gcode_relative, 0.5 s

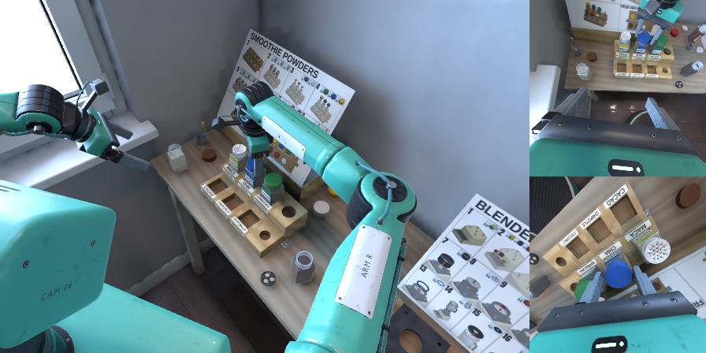R 664 27 945, 0 0 -100, 81 59 0, 57. L 490 261 1067, 50 -37 -79, -60 -80 0, 110. Base. Camera 64 -219 1624, 62 22 -75, 36 -93 2

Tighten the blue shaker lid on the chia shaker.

T1 G91 G1 X0.7 Y0.4 Z0.3 A0.0 B0.2 C57.0 S56.7
